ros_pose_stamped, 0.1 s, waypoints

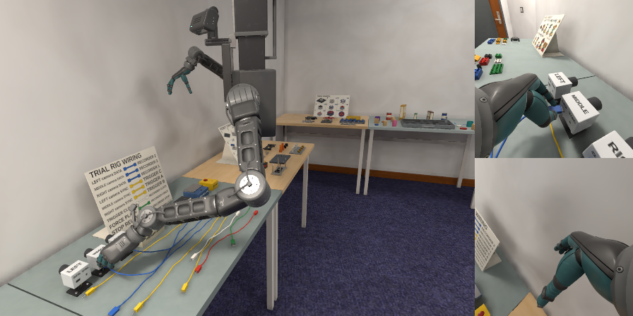R 398 -350 550, 0 0 -100, 100 0 0, 96, tips 15 -12 123, 21 106 124, 4 106 125, -13 107 122. L 514 488 64, 54 -28 -79, -47 -88 -1, 0, tips 10 -40 121, 15 -64 125, 6 -45 62, -10 -43 55. Base. Camera 24 1303 681, 4 -95 -30, -100 -3 -4
right_pose: {position: {x: 0.3977, y: -0.3504, z: 0.5504}, orientation: {x: -0.707, y: -0.707, z: 0.000, w: 0.001}}
right_gripper: {position: 0.0960}
right_thumb: {thumb_x: 0.0149, thumb_y: -0.0121, thumb_z: 0.1231}
right_index: {index_x: 0.0211, index_y: 0.1057, index_z: 0.1242}
right_middle: {middle_x: 0.0039, middle_y: 0.1063, middle_z: 0.1253}
right_ring: {ring_x: -0.0125, ring_y: 0.1067, ring_z: 0.1216}
left_pose: {position: {x: 0.5145, y: 0.4877, z: 0.0638}, orientation: {x: 0.917, y: -0.233, z: 0.314, w: 0.074}}
left_gripper: {position: 0.0000}
left_thumb: {thumb_x: 0.0096, thumb_y: -0.0400, thumb_z: 0.1209}
left_index: {index_x: 0.0150, index_y: -0.0642, index_z: 0.1252}
left_middle: {middle_x: 0.0061, middle_y: -0.0446, middle_z: 0.0624}
left_ring: {ring_x: -0.0100, ring_y: -0.0433, ring_z: 0.0555}
base: {forward: 0.0000, left: 0.0000, turn_left: 0.000}

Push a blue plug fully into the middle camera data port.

right_pose: {position: {x: 0.3988, y: -0.3521, z: 0.5515}, orientation: {x: -0.707, y: -0.707, z: 0.000, w: 0.000}}
left_pose: {position: {x: 0.5200, y: 0.4763, z: 0.0629}, orientation: {x: 0.924, y: -0.193, z: 0.322, w: 0.065}}
left_thumb: {thumb_x: 0.0196, thumb_y: -0.0706, thumb_z: 0.1042}
left_index: {index_x: 0.0241, index_y: -0.0230, index_z: 0.1032}
left_middle: {middle_x: 0.0069, middle_y: -0.0444, middle_z: 0.0627}
left_ring: {ring_x: -0.0099, ring_y: -0.0417, ring_z: 0.0569}
base: {forward: 0.0001, left: 0.0000, turn_left: 0.000}
